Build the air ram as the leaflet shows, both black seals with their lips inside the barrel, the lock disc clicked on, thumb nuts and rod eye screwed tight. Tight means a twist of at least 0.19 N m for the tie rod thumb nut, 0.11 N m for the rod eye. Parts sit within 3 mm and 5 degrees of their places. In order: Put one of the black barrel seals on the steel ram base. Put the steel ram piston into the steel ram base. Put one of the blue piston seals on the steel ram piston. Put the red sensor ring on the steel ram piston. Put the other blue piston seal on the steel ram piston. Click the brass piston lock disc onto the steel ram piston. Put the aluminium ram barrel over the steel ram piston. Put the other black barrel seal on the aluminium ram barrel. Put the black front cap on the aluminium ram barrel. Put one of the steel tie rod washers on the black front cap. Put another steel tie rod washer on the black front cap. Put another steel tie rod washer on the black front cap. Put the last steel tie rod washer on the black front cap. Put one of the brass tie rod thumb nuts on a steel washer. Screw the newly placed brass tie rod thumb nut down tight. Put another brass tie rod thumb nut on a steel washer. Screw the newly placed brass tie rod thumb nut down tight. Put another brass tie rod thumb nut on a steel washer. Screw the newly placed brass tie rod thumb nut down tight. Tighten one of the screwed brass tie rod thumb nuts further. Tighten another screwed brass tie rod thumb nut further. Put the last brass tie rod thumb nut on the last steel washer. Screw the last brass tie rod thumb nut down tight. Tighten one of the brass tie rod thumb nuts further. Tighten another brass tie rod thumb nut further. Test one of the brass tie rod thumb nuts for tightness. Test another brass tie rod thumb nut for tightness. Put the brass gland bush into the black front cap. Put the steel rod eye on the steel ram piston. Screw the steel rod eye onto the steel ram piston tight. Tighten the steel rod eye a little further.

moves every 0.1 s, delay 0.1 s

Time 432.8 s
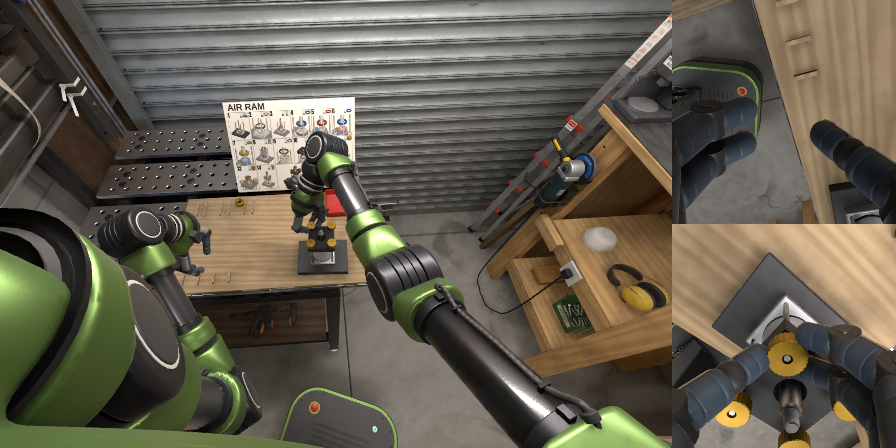C557 R481676363500600500568500573014t500484644i512515646m488515646e526617295 L416669334500600499529501596032t500525645i512476647m488476646e450658255

R501498499500506500500
R501498499500510500500t500523489
R501498499500514500500
R501498499500517500500
R501498499500519500500
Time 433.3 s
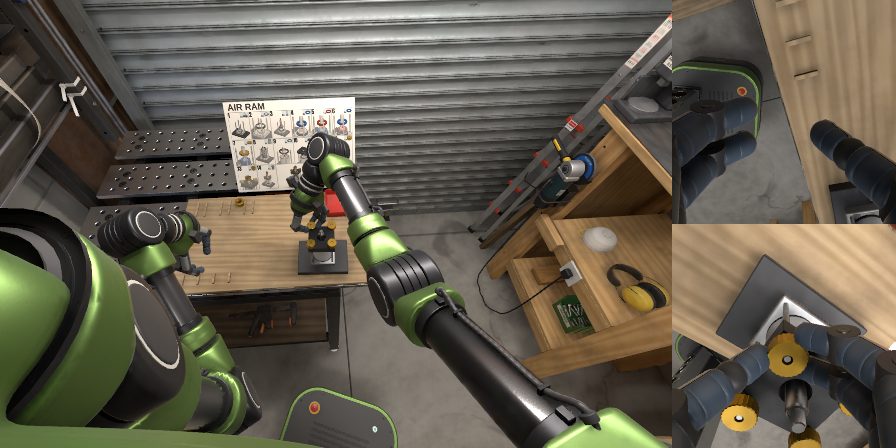C557 R481676363500600500576500564014t500484644i512514646m488515646e526619294 L416669334500600499529501596032t500525645i512476647m488476646e450658255

R501498498500517500500
R501498497500513501500i500483493m500479491
hold
hold
hold
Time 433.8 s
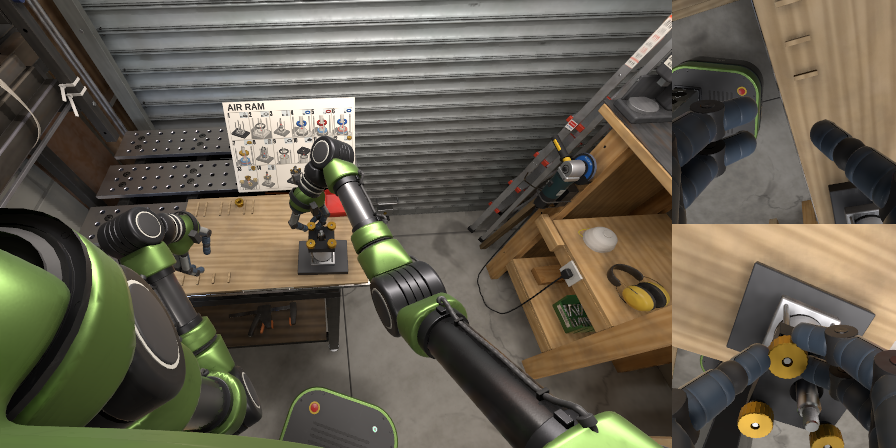C557 R481676363500600500587500549013t500484644i512513646m488516646e528623291 L416669334500600499529501596032t500525645i512476647m488476646e450658254

R502498497500501500500
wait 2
R502498497500507500500
R501498497500513500500
R501498497500518500500
R501498497500519500500
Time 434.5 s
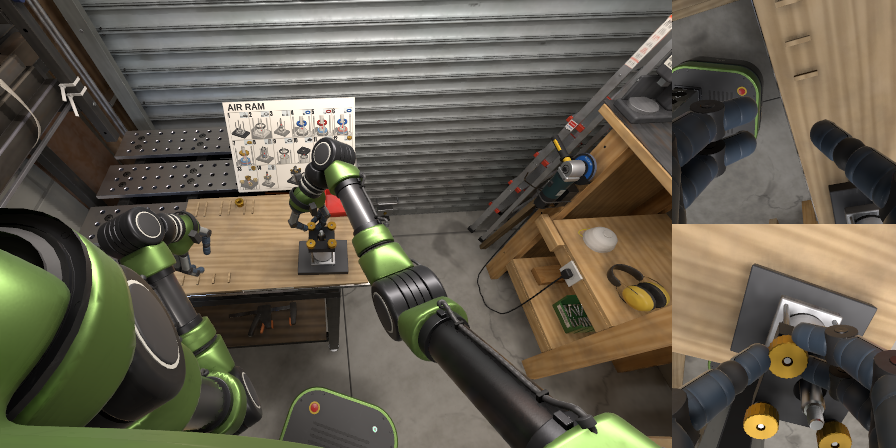C557 R481676363500600500592500540013t500484644i512513646m488516646e529625290 L416669334500600499529501596032t500525645i512476647m488476646e450658254

R501499498500520500500
R501499498500519500500
R501499498500514500500
Rm500477489
R502499496
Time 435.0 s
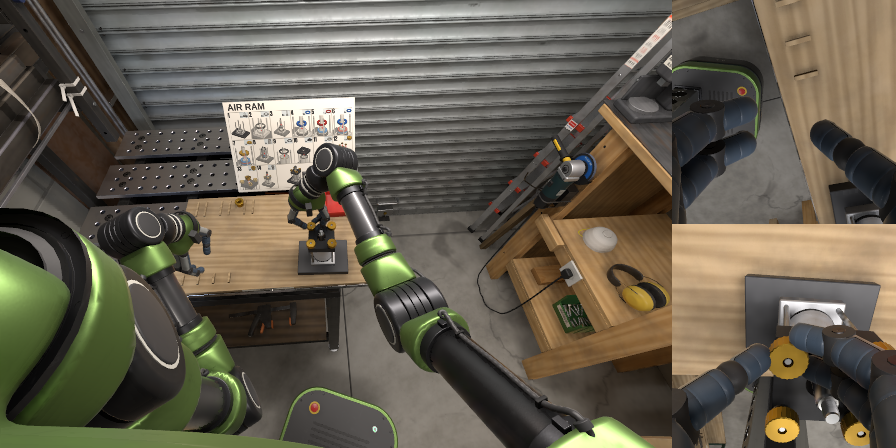C557 R481676364500600500599500517013t500484644i512511646m488517647e530629286 L416669334500600499529501596032t500525645i512476647m488476646e450658255

Ri500487493
hold
hold
R501498497
hold
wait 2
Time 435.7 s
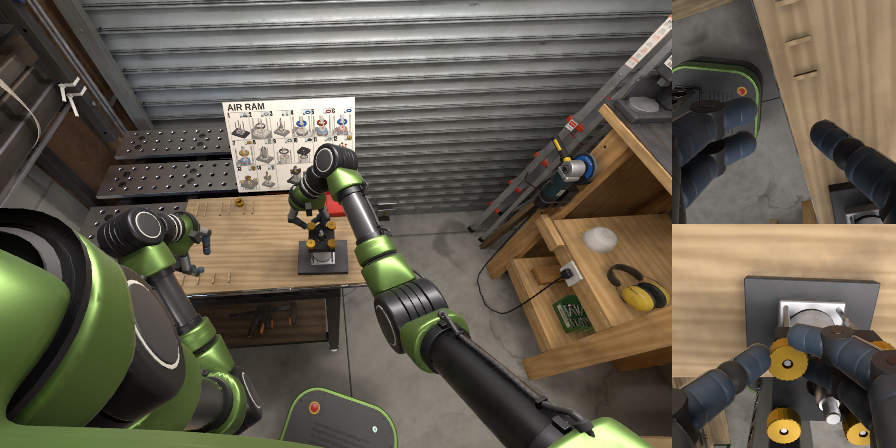C557 R481676364500600500599500515012t500484644i512511645m488517647e530629286 L416669334500600499529501596032t500525645i512476647m488476646e450658254

R501499498
hold
Ri500488495m500476489
hold
R501499498
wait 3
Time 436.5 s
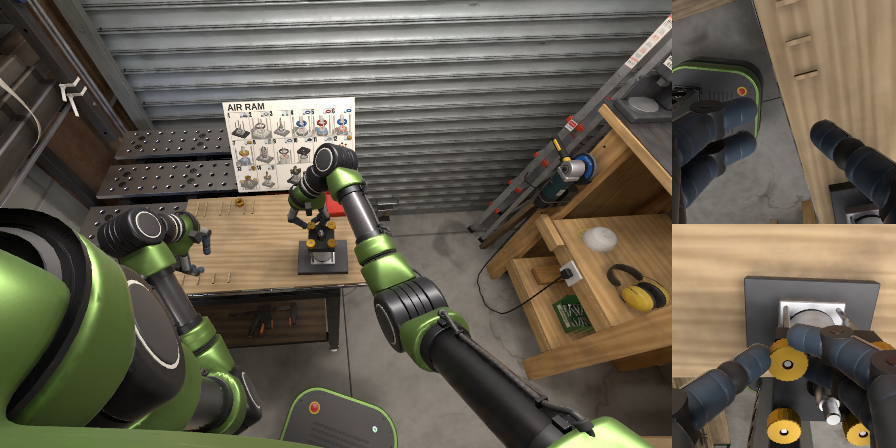C557 R481676364500600500599500515012t500484644i512511645m488517647e530629286 L416669334500600499529501596032t500525645i512476647m488476646e450658255

R501499497500499500500t500518492i500491496m500480491
R501499495500496500500t500507497i500496498m500492497
R501499495500487500500t500499500i500501500m500501500
R502499495500476500500t500498500i500502500m500502500
R502499495500468500500t500497500i500502500m500503500
R502499496500463500500t500498500i500502500m500503500
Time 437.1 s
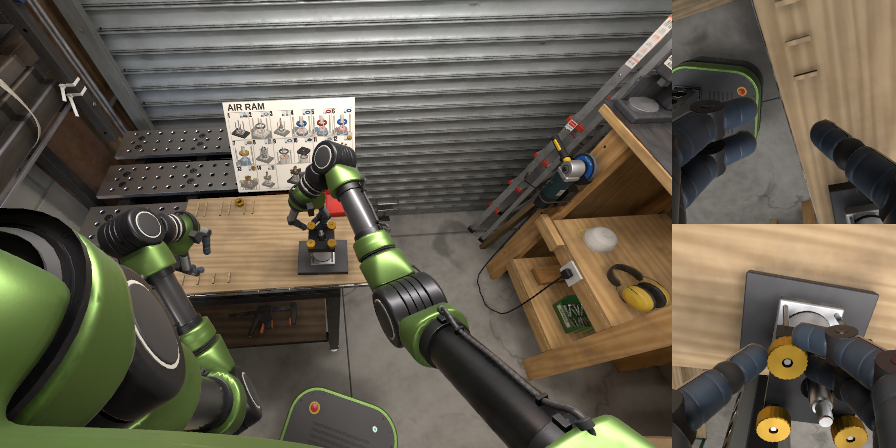C557 R481676363500600500593500537019t500481644i512515646m488519647e529626289 L416669334500600499529501596032t500525645i512476647m488476646e450658255

R501498497500462500500t500498500i500501499
R501498497500464500500t500499500
R500498497500475501500
R500499498t500501500
Rt500502500
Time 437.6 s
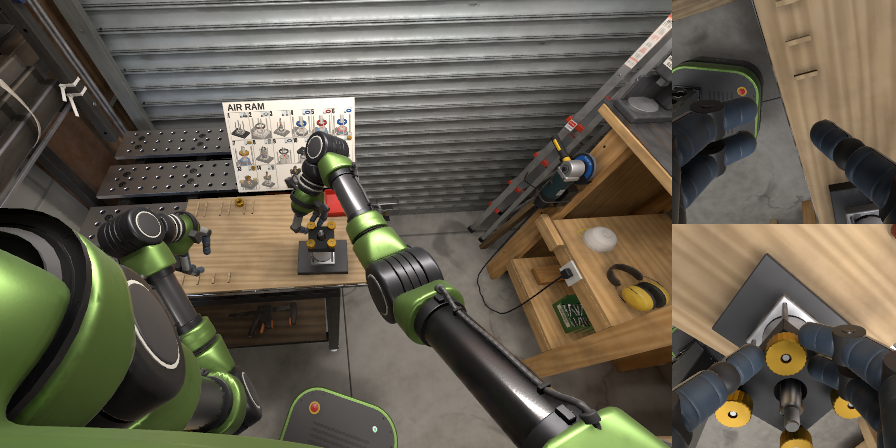C557 R481676363500600501569500573023t500479644i512517646m488521647e526618295 L416669334500600499529501596032t500525645i512476647m488476646e450658255

R501499498500499500500
Ri500498500
hold
Rt500503501i500502501m500494500
R502499498i500503501
R502498497499501499500t500498501m500494500
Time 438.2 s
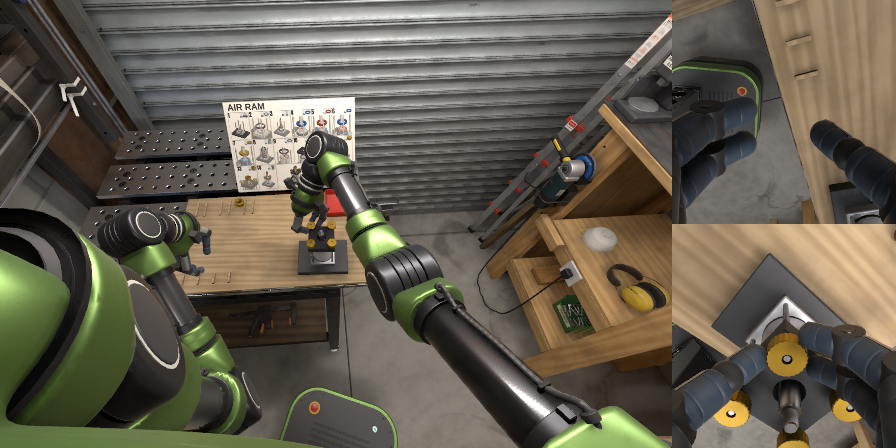C557 R481676363500600500567500574020t500482645i512518646m488519647e526617296 L416669334500600499529501596032t500525645i512476647m488476646e450658255

Rt500501500i500501500m500499499
Rt500510496i500492498m500493497
Rt500520491i500484495m500485494
Rt500522489i500482493m500483493
Ri500482493
